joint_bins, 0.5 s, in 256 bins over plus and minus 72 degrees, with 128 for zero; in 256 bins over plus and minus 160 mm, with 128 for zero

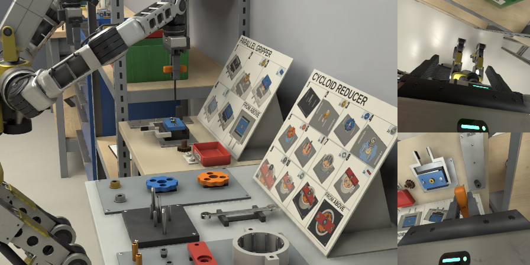R joints 130 36 -110 73 -61 104 41, 485 -239 164, 1 0 -100, 12 99 0, 17. L joints 127 33 -68 108 138 -115 92, 255 114 224, 0 0 -100, 0 -100 0, 110. Torso joints 239. Base. Camera -194 -2085 584, 36 89 -29, 92 -38 -1

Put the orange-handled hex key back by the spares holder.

125 124 130 124 127 128 93 1 128 128 128 128 128 128 128 255 127 128 128 128
